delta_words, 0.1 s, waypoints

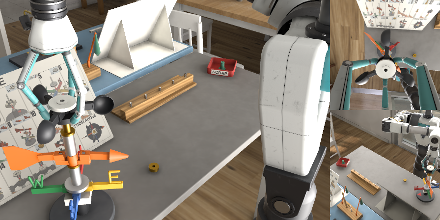R -207 416 615, -4 100 -1, 93 4 36, 50, tips 0 -30 199, 28 17 199, -26 16 199. Base. Camera 1462, 0 55 83, 100 0 0

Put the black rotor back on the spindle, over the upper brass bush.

R right 2 down 6 away 2 tipnear 2 tipleft 3 close 15t501510498i481489495m516493496 B501499500
